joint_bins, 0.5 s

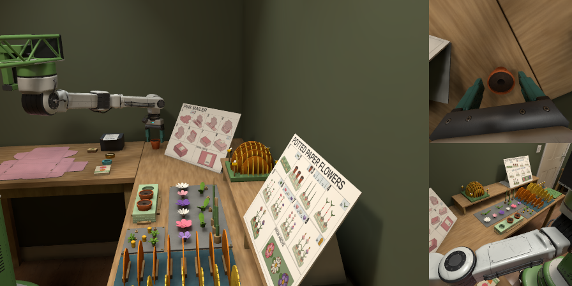R joints -3 80 92 43 95 82 139, 1007 -156 833, -1 0 -100, -1 100 0, 75. Torso joints 375. Base. Camera -910 -1089 1445, 92 28 -29, 29 -96 -1

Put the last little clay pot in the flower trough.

130 127 128 125 128 127 129 141 128 128 128 128
